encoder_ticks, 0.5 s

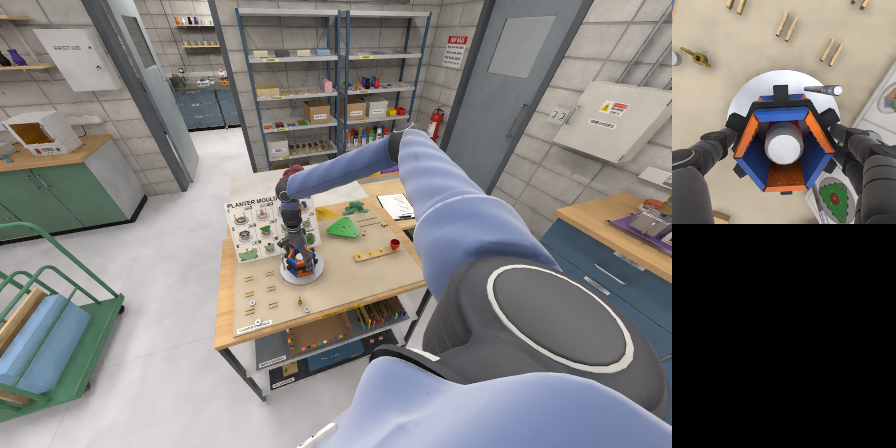R joints 88 50 -114 96 -65 -5 136, 746 -389 953, 1 -1 -100, 100 0 1, 124, tips 0 -73 177, 15 70 179, -15 76 179. Torso joints 920. Base. Camera 122 -65 1745, 57 -50 -65, -66 -75 0
3053,2616,749,3143,1308,1992,3596,124,0,-73,177,15,70,179,-15,76,179,920,0,0,2048

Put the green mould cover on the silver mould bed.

3075,2626,763,3163,1278,2002,3605,136,0,-80,177,15,78,179,-15,79,178,920,0,0,2048
